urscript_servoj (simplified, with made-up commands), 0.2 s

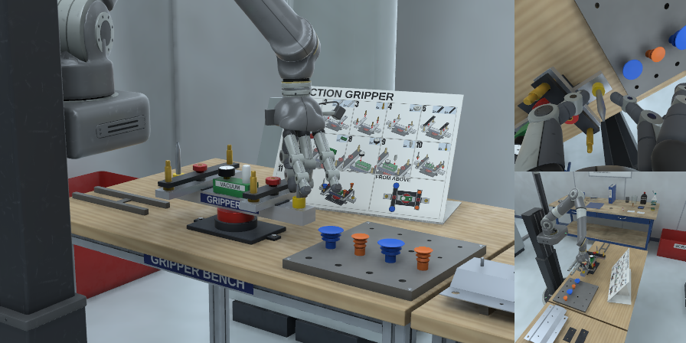R joints -21 48 -50 120 40 45 53, 470 -185 129, -6 -8 -100, -61 -79 10, 36, tips 0 -31 176, 30 123 158, 0 28 178, -30 124 158. Torso joints 940. Base. Camera -924 -1084 555, 79 57 -24, 58 -81 -1
servoj([-0.3657, 0.8431, -0.8720, 2.0903, 0.6964, 0.7938, 0.9171])
rq_move(195)
set_thumb([0.000, -0.031, 0.176])
set_index([0.030, 0.123, 0.158])
set_middle([0.000, 0.028, 0.178])
set_ring([-0.030, 0.124, 0.158])
set_torso([0.940])
set_base([0.000, 0.000, 0.0000])

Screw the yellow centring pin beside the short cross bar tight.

servoj([-0.2818, 0.8407, -0.7981, 2.0988, 0.7837, 0.7496, 0.8348])
set_index([0.030, 0.124, 0.157])
set_base([0.000, 0.000, 0.0003])
